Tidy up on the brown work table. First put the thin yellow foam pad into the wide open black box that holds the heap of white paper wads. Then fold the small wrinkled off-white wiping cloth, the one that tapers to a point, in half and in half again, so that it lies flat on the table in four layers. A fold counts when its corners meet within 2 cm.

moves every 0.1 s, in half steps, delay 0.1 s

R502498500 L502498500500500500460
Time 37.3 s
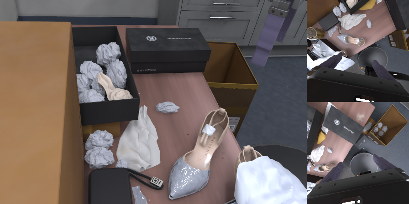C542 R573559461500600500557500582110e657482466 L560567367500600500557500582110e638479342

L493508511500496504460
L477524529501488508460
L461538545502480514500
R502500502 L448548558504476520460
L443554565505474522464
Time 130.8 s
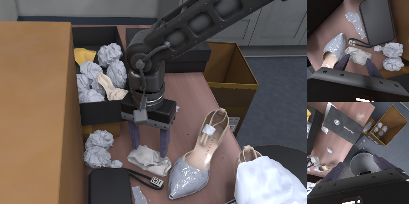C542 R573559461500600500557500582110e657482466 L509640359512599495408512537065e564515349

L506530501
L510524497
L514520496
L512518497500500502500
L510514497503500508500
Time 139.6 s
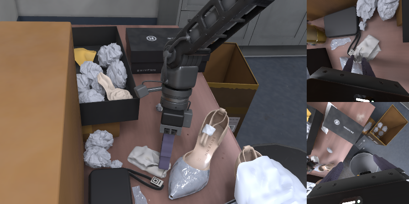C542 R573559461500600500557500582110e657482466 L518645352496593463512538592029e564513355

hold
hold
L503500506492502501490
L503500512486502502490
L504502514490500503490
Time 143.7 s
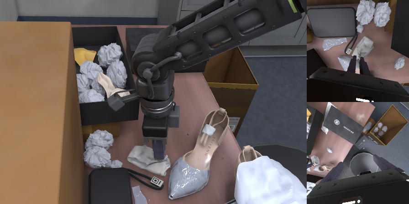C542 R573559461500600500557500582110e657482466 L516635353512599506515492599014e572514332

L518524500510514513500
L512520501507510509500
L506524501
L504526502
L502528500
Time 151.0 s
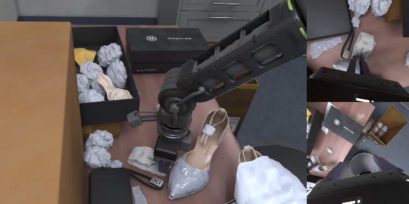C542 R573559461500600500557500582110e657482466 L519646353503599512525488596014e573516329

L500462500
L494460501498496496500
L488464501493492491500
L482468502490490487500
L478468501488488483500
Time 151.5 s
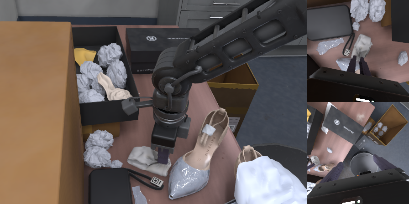C542 R573559461500600500557500582110e657482466 L515635353510599507518491598014e573513332

L474466499486486482500
L474466501486486482500
L478472503488488485500
L484478502491490489500
L492486501495494493500
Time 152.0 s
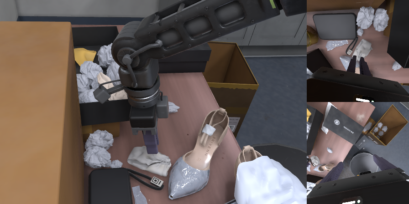C542 R573559461500600500557500582110e657482466 L509628353524597499506500600014e565519340

hold
hold
hold
L513512505503500510523
L525526509508500515500
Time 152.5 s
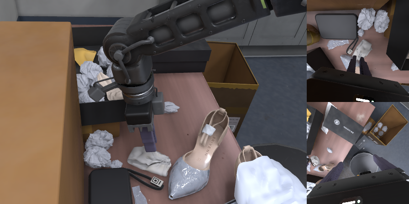C542 R573559461500600500557500582110e657482466 L509629354522598499506499600014e566519339

L531532510510500519500e527474471
L530532513510500519500e527478471
L530532513510502519500
L528532513510502519500
L521526510508500515500
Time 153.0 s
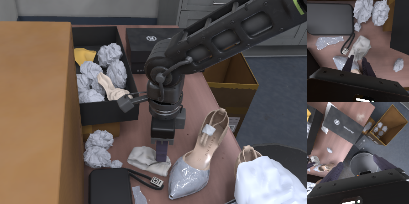C542 R573559461500600500557500582110e657482466 L517639357505600508508491599037e572513333

L513520507
L508522503502500504500
L506524501
L504524500
L502522502
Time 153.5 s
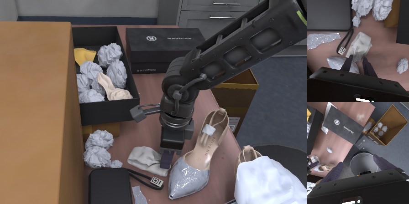C542 R573559461500600500557500582110e657482466 L519647358501599511508489599037e572515332

L502512500
L502502498
hold
hold
L501502494496500500463
L501502488492500501500
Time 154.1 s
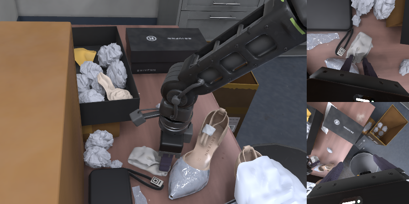C542 R573559461500600500557500582110e657482466 L519648357500600509508491599037e571516333

L502500484498500500500
L502498484506500499500
L503498488510500499500
L502498496510500499500
L502498500
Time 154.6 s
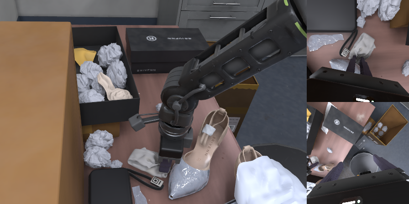C542 R573559461500600500557500582110e657482466 L519648354501599512508488599008e572517329

hold
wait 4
L502500500
hold
L504500500
hold
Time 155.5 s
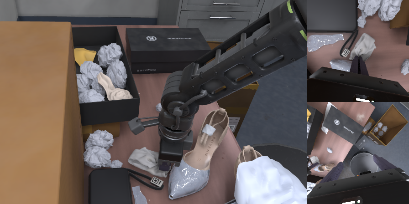C542 R573559461500600500557500582110e657482466 L519648354501599514508486599004e572517329

hold
hold
L502498504500500500516
L503494506
L502492504
L500488502
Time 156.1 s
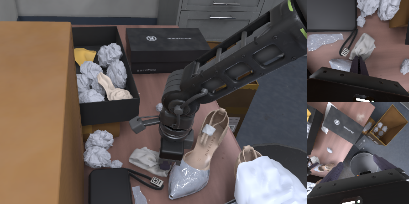C542 R573559461500600500557500582110e657482466 L519647354501599514508486599008e573516329

L500484500
L502478500
L500466500
L496456500500500498500
L488456499495500491500
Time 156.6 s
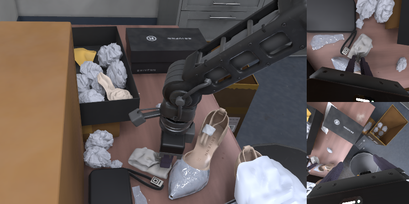C542 R573559461500600500557500582110e657482466 L518639354502599513508487599020e575512330

L480462498488500483500
L472464499485500478500
L470464497483500476500
L471466497486500480500
L478472499488500483500
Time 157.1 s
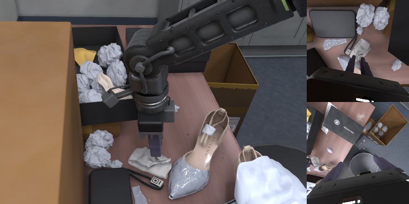C542 R573559461500600500557500582110e657482466 L510629353522598501506498600020e567518338

L490484499
hold
hold
hold
L514512502501504508487e513488486
L529526503502508518500e526470479
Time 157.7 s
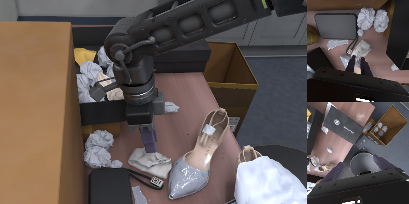C542 R573559461500600500557500582110e657482466 L510630354522598499507500600020e566519339

L536530502503510522500e532462480
L536532502503512524500
L532530502503510522500
L529526503502508518500
L521522504501506512500
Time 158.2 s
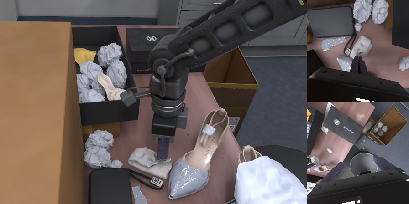C542 R573559461500600500557500582110e657482466 L519639354502600499517500599003e573510335

L512520503
L504522502
L504524500
L502522500
L502520500
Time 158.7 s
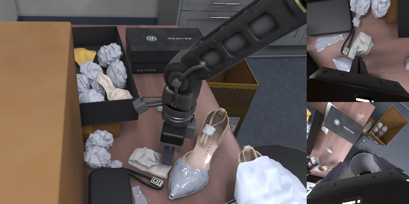C542 R573559461500600500557500582110e657482466 L520645354500600500518500598003e571512335

hold
hold
L502484502
L500468502
L496460500
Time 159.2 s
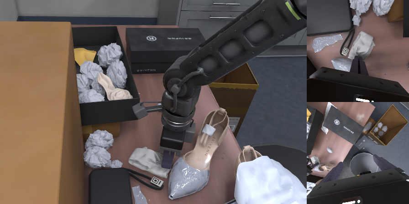C542 R573559461500600500557500582110e657482466 L520645354500600500518500598003e572511335

L492462499500500498500
L484464498499496490500
L478466499498490482500
L470464499497488476500
L466462498497488476500
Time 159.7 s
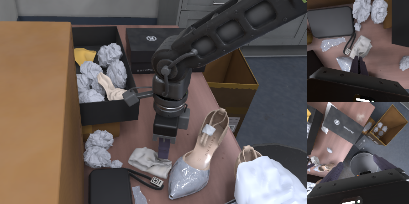C542 R573559461500600500557500582110e657482466 L514634354512599499512500599003e570513337

L470466497498490480500
L476472499498492484500
L488484499
L498494500
L502498500498500500500
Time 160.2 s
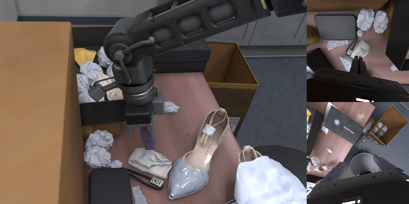C542 R573559461500600500557500582110e657482466 L508628354524597499506500600003e565520340

L502498500
L502498500500500500500
L504494500500500500540
L510472503500500504540e515478490
L517446506501500510540
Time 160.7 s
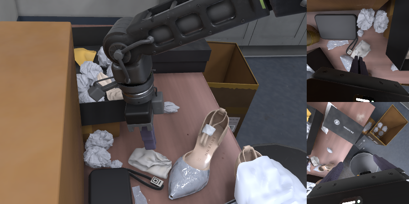C542 R573559461500600500557500582110e657482466 L509626354523597498506500600003e566518339

L525424507501500512540
L531414510501500512540
L542414511501500512540
L552418512501500512540
L558424515501500512540
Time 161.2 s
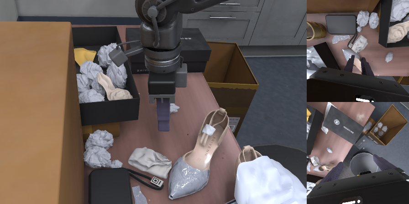C542 R573559461501600500557500582110e657482466 L517607356512599499506500600035e584496339

L562428517501500510540
L564430517501500508540
L560434515501500508540
L550446512501500508540
L537462510500500504535
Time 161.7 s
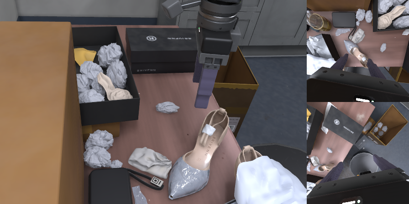C542 R573559461501600500557500582110e657482466 L533588360501600500506500600080e608480347

L521480506
L506492501
hold
hold
hold
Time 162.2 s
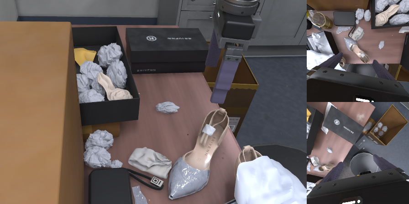C542 R573559461500600500557500582110e657482466 L536585361500600500506500600110e611479349

hold
hold
hold
hold
hold
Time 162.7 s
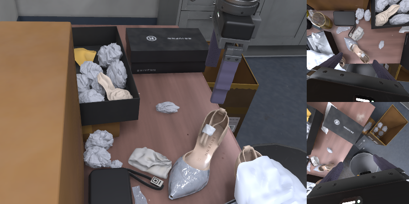C542 R573559461500600500557500582110e657482466 L536585361501600500506500600110e611479349

hold
hold
hold
hold
hold
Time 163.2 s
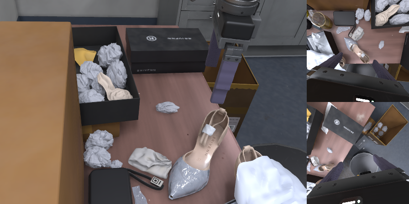C542 R573559461500600500557500582110e657482466 L536585361501600500506500600110e611479349

done
